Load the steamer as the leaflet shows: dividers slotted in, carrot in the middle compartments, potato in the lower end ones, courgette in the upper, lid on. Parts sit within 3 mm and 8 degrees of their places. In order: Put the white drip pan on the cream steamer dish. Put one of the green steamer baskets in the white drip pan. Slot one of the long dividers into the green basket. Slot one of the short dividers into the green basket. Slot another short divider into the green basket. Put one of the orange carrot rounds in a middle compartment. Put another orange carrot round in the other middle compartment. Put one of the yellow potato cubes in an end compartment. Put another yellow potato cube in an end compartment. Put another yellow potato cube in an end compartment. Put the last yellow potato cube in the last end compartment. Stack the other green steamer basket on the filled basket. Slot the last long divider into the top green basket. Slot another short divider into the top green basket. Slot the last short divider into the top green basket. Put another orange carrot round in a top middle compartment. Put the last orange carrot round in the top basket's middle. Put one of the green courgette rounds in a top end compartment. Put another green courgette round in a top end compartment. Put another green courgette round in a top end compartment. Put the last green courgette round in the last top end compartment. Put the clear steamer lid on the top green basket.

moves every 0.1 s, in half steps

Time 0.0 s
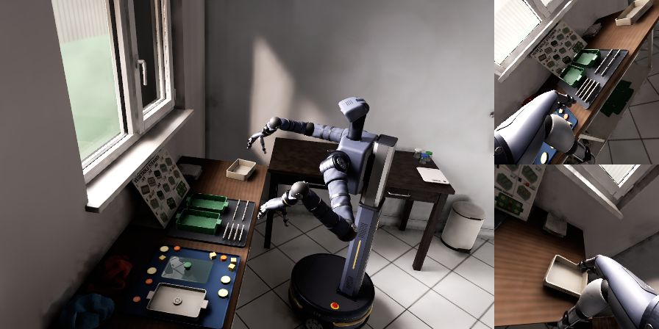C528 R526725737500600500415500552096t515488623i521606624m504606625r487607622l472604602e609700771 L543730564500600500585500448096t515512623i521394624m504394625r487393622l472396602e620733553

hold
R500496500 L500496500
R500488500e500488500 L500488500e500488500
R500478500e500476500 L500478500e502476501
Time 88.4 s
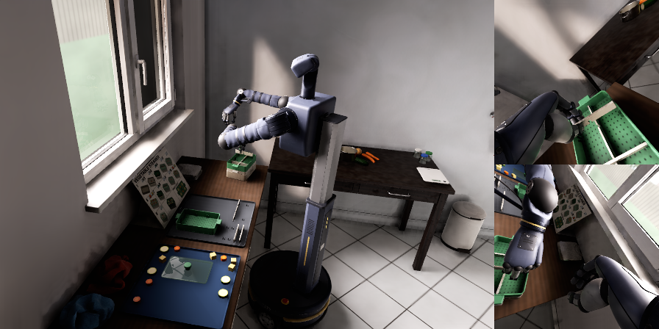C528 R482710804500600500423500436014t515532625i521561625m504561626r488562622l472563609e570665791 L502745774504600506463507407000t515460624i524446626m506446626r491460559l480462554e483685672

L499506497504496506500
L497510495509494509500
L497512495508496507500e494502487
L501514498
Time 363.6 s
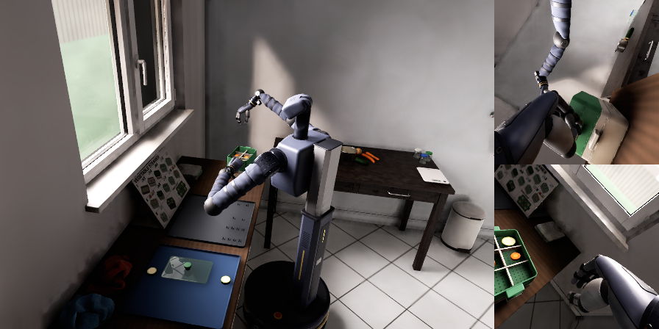C528 R503710813500600500401500484014t515532625i521561625m504561626r488562622l472563609e584687772 L499754729499559581440564452000t521456581i517450625m506456574r490460566l478461559e472743603

L510484457497498501500i500501500
L505482453496496501500e484472459
L491484457489490501500i500501500e513502456
L479492461484484503500
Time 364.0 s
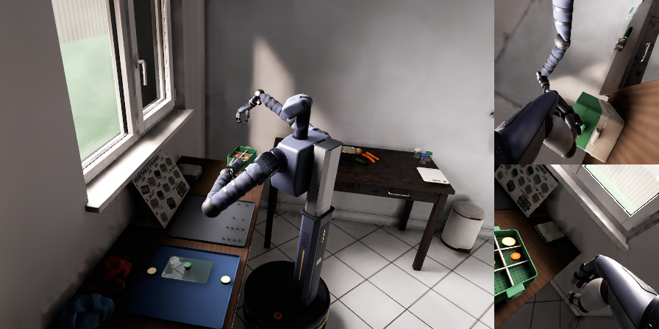C528 R503710813500600500401500484014t515532625i521561625m504561626r488562622l472563609e584686772 L499751721495562578441561447000t521456581i517451625m506456574r490460566l478461559e470739594

L469494460482480503500
L463494458478478501500
L460492455477478499500
L460492455479478499500
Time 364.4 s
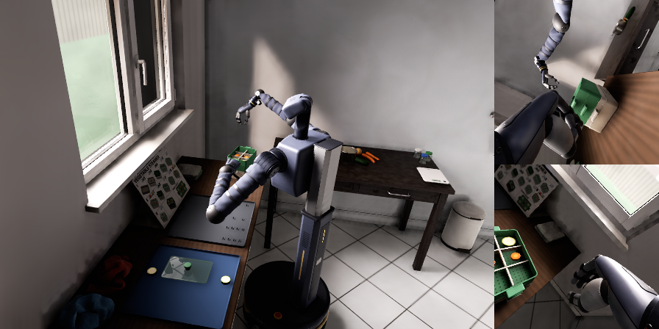C528 R504710813500600500401500484014t515532625i521561625m504561626r488562622l472563609e584686772 L490750709482575564452550428000t521456581i517453624m506456574r490460566l478461559e476742586

L464492456480478497500
L466492457478476495500
L464492456478476495500
L464494456478476495500
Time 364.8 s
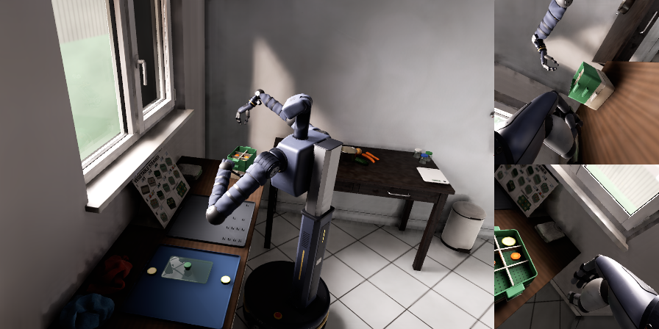C528 R504710813500600500401500484014t515532625i521561625m504561626r488562622l472563609e584686772 L482749699475584548468539414000t521456581i517453624m506456574r490460566l478461559e476739580

L464496456479476493500
L463494458480476491500
L463492460480474489500
L463492460481474487500
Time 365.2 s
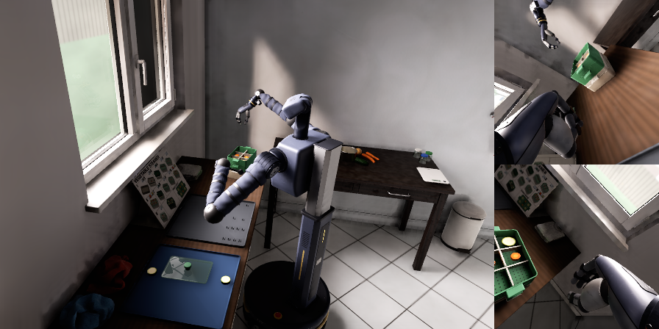C528 R503710813500600500401500484014t515532625i521561625m504561626r488562622l472563609e584686772 L474748689474592529488527404000t521456581i517453624m506456574r490460566l478461559e474735577

L461494460482474485500
L459494459482474485500
L466496463485478489500
L475498473491484491500
